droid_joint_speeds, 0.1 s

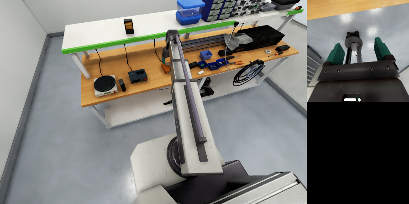R joints 16 116 155 0 -90 -19, 695 -186 1108, 0 -1 -100, 5 -100 1, 81. Torso joints 821. Base. Camera 21 149 1688, 51 -16 -84, -30 -95 0

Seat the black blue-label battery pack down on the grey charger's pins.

[-0.34, 0.007, 0.004, -0.02, 0.00, 0.30, 0.14, 0.000, 0.000, 0.000, 0.00]
